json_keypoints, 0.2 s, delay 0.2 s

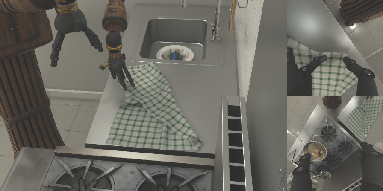R 667 28 582, 0 0 -100, 0 100 0, 126, tips 0 -75 145, 23 74 147, 0 74 147, -23 74 147. L 253 402 52, -1 0 -100, -100 -2 1, 41, tips 0 30 145, 23 -102 129, 0 -29 146, -23 -103 129. Camera 1598 -367 1225, -63 43 -64, 59 80 -4
{"right": {"points": [667.3, 28.5, 702.0, 667.1, -44.6, 582.0, 667.0, 101.5, 582.0], "thumb": [0.0, -75.3, 145.1], "index": [23.0, 73.6, 146.7], "middle": [0.0, 73.6, 146.7], "ring": [-23.0, 73.6, 146.7]}, "left": {"points": [254.3, 401.6, 171.5, 222.8, 401.0, 51.8, 283.6, 402.1, 51.2], "thumb": [0.0, 30.0, 144.7], "index": [23.0, -102.4, 129.2], "middle": [0.0, -28.6, 146.4], "ring": [-23.0, -102.8, 128.9]}}

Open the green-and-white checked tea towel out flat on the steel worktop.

{"right": {"points": [665.9, 28.6, 702.7, 665.9, -44.4, 582.7, 665.7, 101.7, 582.7]}, "left": {"points": [250.9, 402.9, 150.6, 219.5, 402.6, 30.8, 280.7, 403.6, 30.4], "thumb": [0.0, 29.8, 145.0], "middle": [0.0, -28.7, 146.3], "ring": [-23.0, -103.6, 128.9]}}
